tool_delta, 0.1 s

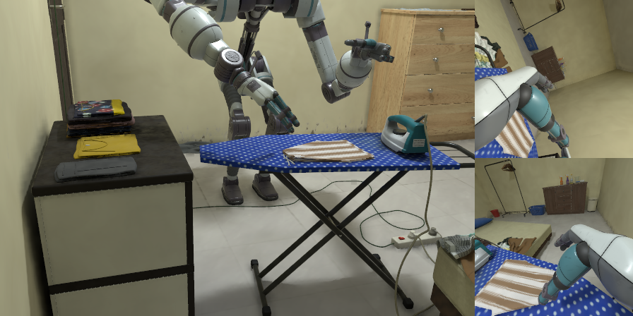R 157 372 1326, 63 77 8, 23 -8 -97, 119, tips 22 -13 152, 30 130 154, 5 130 155. L 460 178 1580, -66 -14 -74, -72 -16 68, 119, tips 21 13 152, 30 -130 154, 6 -130 154. Camera 1082, 1 36 93, 100 -2 0

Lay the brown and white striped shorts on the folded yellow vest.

R495499534508502503500t500500500i500500500m500500500 L500500500
